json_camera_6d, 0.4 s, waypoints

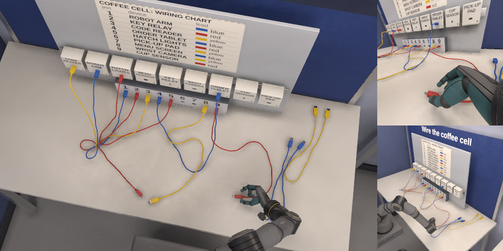R 201 260 1754, -76 17 62, 9 -93 36, 16, tips 12 19 105, 13 59 105, 6 37 62. Base. Camera 1755, 0 -37 -93
{"arm": {"position": [0.201, 0.260, 1.754], "rotation": [-0.641, -0.331, -0.692, 0.089, -0.928, 0.362], "gripper": 0.016, "thumb": [0.012, 0.019, 0.105], "index": [0.013, 0.059, 0.105], "middle": [0.006, 0.037, 0.062]}, "base": [0.000, 0.000, 0.000]}

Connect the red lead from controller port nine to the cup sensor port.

{"arm": {"position": [0.195, 0.266, 1.769], "rotation": [-0.642, -0.336, -0.690, 0.098, -0.928, 0.361], "gripper": 0.016, "thumb": [0.013, 0.019, 0.105], "index": [0.013, 0.059, 0.105], "middle": [0.006, 0.037, 0.062]}, "base": [0.000, 0.000, 0.000]}
